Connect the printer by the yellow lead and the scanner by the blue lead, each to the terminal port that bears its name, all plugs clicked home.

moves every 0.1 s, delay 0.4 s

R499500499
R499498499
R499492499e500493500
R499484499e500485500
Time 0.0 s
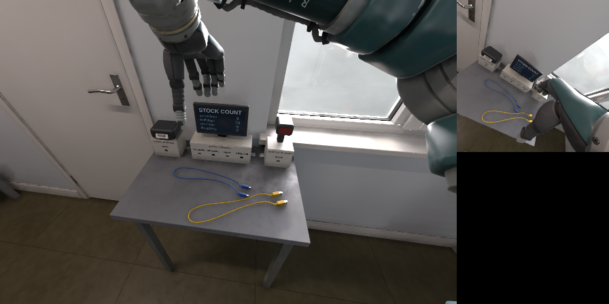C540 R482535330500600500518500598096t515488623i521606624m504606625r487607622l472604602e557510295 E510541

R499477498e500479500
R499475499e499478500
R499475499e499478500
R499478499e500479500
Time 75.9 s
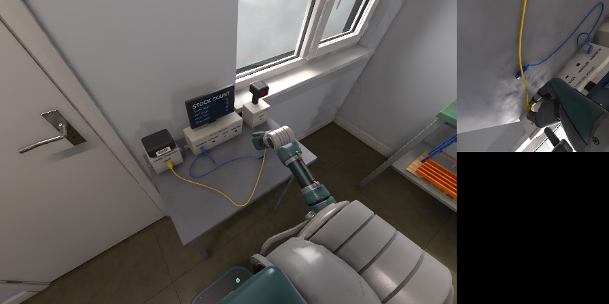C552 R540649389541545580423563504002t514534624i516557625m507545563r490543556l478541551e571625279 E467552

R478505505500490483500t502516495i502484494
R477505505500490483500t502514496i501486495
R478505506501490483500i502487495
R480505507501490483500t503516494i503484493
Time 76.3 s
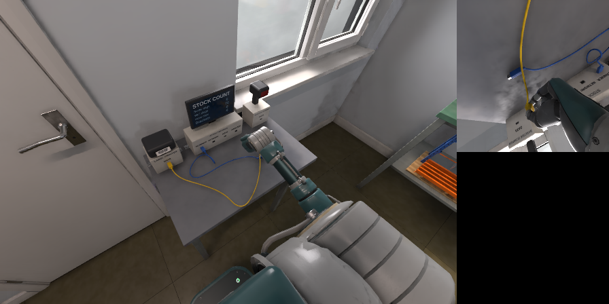C552 R530650390539534586441580495002t514535624i517557625m507545563r490543556l478541551e569624285 E467552

R481506509501490483500t503519493i503481492
R482508510500490483500t504522492i504479491
R485508510500491484500t504524490i504477489
R489507509501492486500t504527488i505474487
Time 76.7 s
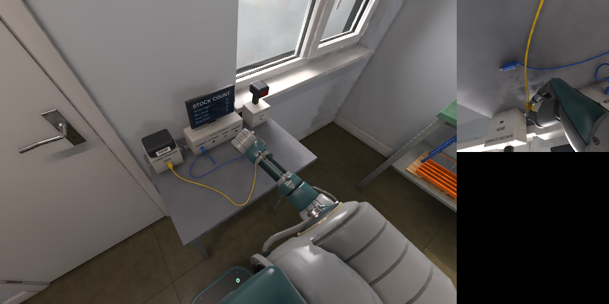C552 R521652393533524591465593489002t514535624i516557625m507545563r490543556l478541551e564623292 E467552

R492505507501494491500
R495503503500497496500t505523491i503477489
Rt504514495i501485494
R499500499t504511497i501488496
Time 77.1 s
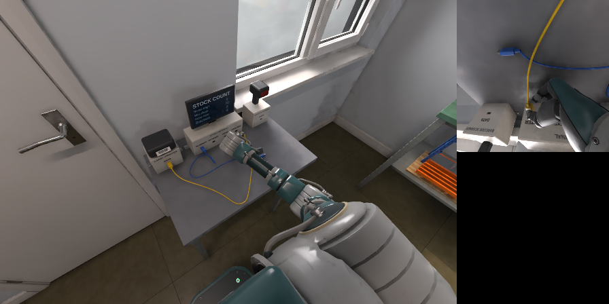C552 R514655398525516595490599486001t514535624i517557625m507545563r490543556l478541551e558622299 E467552

R500499499500500500500
Ri502488496
R500499499t503512496
hold
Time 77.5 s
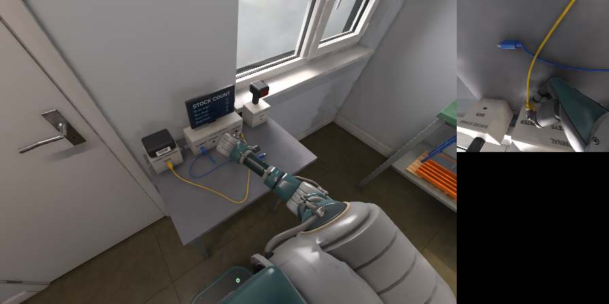C552 R512656400522514596497599486001t514535624i516557625m507545563r490543556l478541551e556621301 E467552

hold
R499501500502498498500
R498503501504495497500
R498502501504496498500
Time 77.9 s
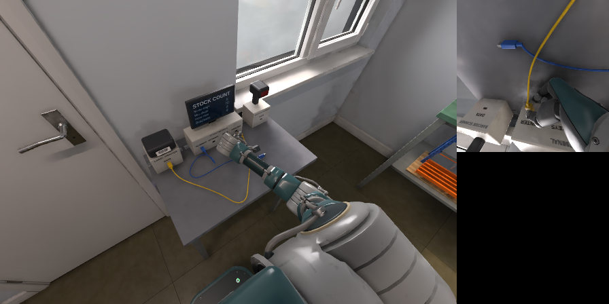C552 R512656400522514596497599486002t515534624i516557625m507545563r490543556l478541551e556621301 E467552

R498500501
R499499501
R500498501
R500497501
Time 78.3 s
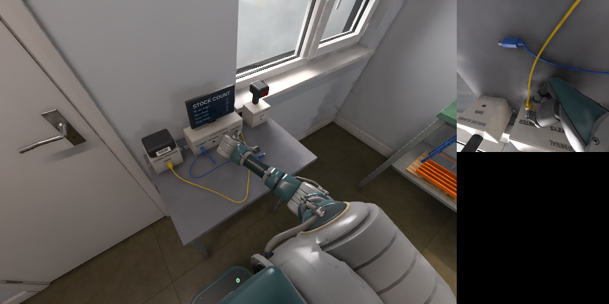C552 R512657401518510598500599489002t515534624i516557625m507545563r490543556l478541551e556621301 E467552

R500496501t501512496
R500497500501501500500
R499498500502502501500
R497500500503503502500
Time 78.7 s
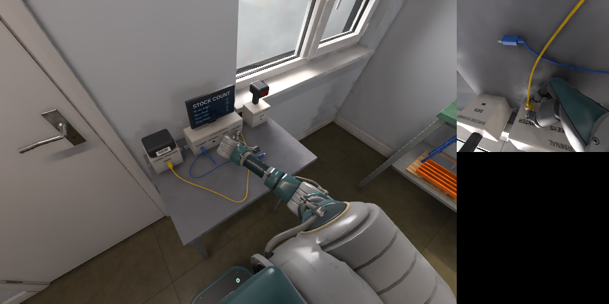C552 R511657402518510598500600490002t515534624i516557625m507545563r490543556l478541551e556621301 E467552

R496502500505504504500
R495503500504504504500t502515495i502485494
R496502501501503503500t502518494i503482493
R496500502501501501500t502520492i504480491
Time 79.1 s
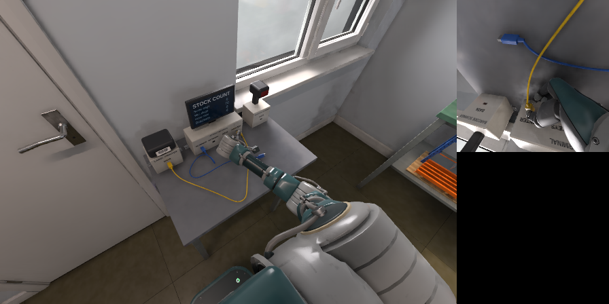C552 R511657402520508598499600492002t514535624i516557625m507545563r490543556l478541551e555621301 E467552

R496500503502500500500t502523491i504478490
Rt503526489i505475488
Rt502527488i504474487
hold
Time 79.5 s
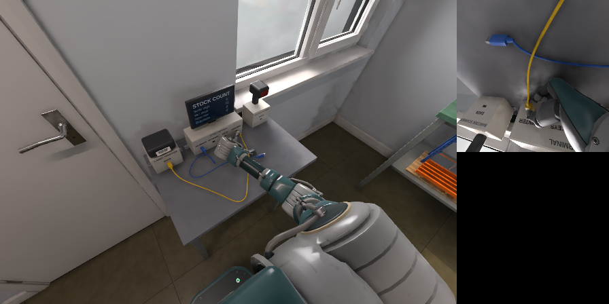C552 R510658403525506597494600496002t515535624i516557625m507545563r490543556l478541551e552623301 E467552

hold
hold
R497499503t502528488i505473487
R496499505t502529487i505472486
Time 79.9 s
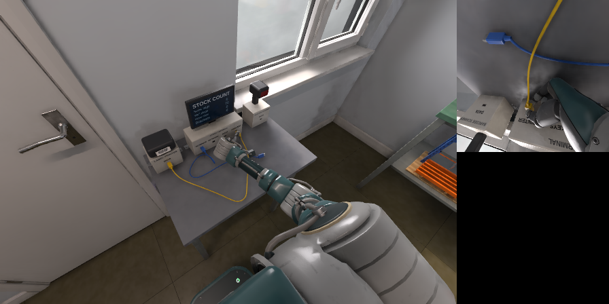C552 R509658403525504597494600497001t515535624i516556625m507545563r490543556l478541551e551623301 E467552

R494499506
R493499508
R492498509
R492498509
R493498507t503529487i505472485
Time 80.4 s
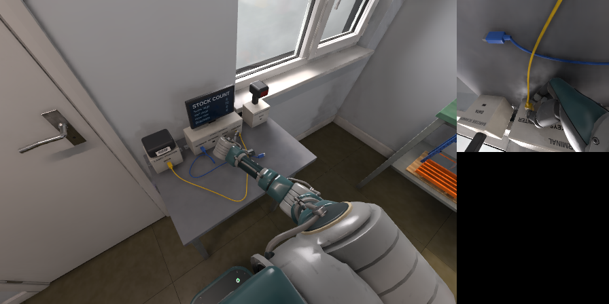C552 R509658404525504597494600497001t516535624i517556625m507545563r490543556l478541551e550623302 E467552

R494498506
R498499503
R501499500
R501500500
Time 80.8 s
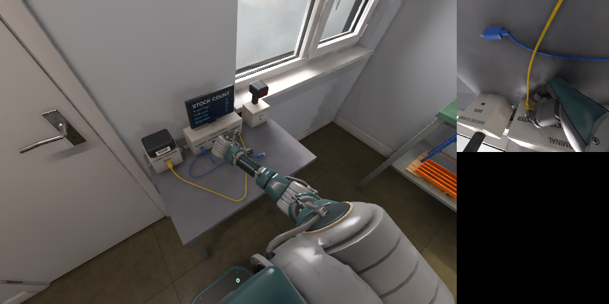C552 R508658405526504597494600497001t517535624i517556625m507545563r490543556l478541551e548623303 E467552

hold
hold
Rt501515495i503485494
Rt501500500i500499500
